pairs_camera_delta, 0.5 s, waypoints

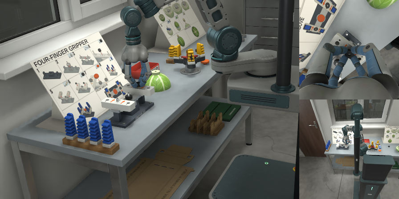R -47 -68 1676, 9 91 40, 82 16 -55, 21, tips 0 -20 157, 20 0 157, 0 20 157, -19 0 156. Base. Camera 706, -9 -91 -40

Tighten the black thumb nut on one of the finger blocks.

position x=+0 y=-1 z=+0 rotation rx=+5.4 ry=+59.4 rz=+26.0 grip=-15 thumb thumb_x=+0 thumb_y=+28 thumb_z=-18 index index_x=-41 index_y=+0 index_z=-31 middle middle_x=+0 middle_y=-41 middle_z=-31 ring ring_x=+39 ring_y=+0 ring_z=-30 | base forward=+0 left=+0 turn_left=+0.0
